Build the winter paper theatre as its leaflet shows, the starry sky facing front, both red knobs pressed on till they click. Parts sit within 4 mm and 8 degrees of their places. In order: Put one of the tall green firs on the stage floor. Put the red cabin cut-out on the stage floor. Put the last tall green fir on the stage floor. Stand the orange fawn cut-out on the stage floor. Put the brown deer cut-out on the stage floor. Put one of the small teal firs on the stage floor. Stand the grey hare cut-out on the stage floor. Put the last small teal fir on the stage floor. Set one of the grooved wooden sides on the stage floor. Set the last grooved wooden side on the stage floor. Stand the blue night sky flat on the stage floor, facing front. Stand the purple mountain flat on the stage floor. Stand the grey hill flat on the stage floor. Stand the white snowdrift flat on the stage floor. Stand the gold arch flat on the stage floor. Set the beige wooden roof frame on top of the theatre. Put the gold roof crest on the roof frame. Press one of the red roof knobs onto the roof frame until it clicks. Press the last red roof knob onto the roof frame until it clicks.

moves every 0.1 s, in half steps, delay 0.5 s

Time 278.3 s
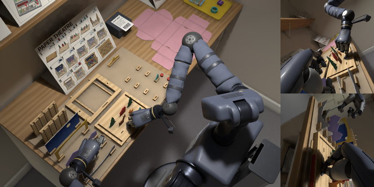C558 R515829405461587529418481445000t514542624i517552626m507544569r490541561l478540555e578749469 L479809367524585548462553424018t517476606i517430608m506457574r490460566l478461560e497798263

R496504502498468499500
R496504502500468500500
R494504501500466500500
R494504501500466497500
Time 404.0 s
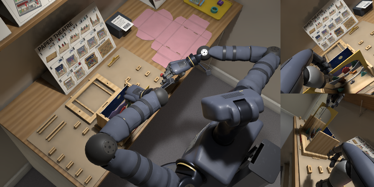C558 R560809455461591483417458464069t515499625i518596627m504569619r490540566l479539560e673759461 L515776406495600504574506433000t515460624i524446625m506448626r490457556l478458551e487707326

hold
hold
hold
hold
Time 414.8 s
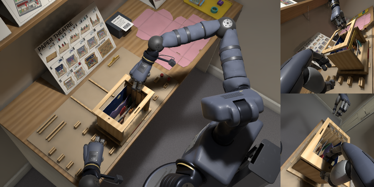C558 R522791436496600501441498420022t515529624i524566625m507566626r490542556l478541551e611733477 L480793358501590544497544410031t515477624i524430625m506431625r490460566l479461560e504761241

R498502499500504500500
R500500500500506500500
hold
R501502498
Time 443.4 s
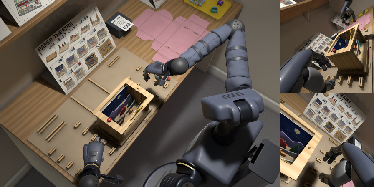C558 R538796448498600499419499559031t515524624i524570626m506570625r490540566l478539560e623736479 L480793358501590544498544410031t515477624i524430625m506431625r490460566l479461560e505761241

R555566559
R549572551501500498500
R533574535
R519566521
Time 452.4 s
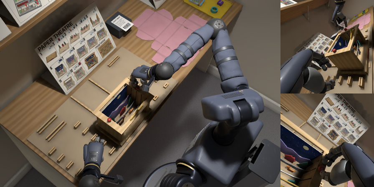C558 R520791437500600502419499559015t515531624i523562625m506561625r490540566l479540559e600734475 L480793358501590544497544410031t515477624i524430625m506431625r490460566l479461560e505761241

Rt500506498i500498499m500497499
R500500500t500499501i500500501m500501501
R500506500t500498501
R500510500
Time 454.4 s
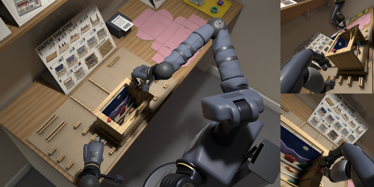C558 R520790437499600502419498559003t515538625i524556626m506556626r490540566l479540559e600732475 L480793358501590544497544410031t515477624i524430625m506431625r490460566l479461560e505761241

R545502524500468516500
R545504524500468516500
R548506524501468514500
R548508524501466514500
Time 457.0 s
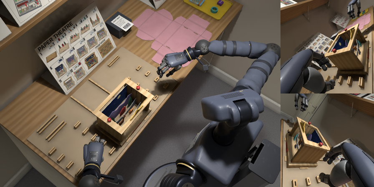C558 R551793455458590486415456472031t515524625i523569626m506570626r490540566l479540559e670757464 L480793358501590544497544410031t515477624i524430625m506431625r490460566l479461560e504761241

hold
hold
hold
hold
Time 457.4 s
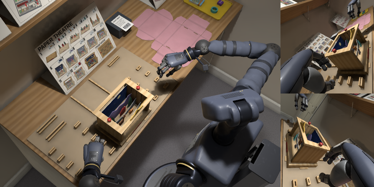C558 R551793455458590486415456472031t515524625i523569626m506570626r490540566l479540559e670757464 L480793358501590544497544410031t515477624i524430625m506431625r490460566l479461560e505761241

hold
hold
hold
hold
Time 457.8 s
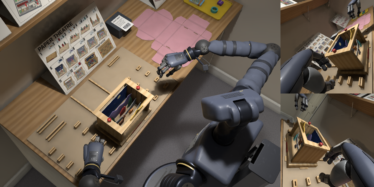C558 R551793455458590486415456472031t515524625i523569626m506570626r490540566l479540559e670757464 L480793358501590544497544410031t515477624i524430625m506431625r490460566l479461560e505761241

done
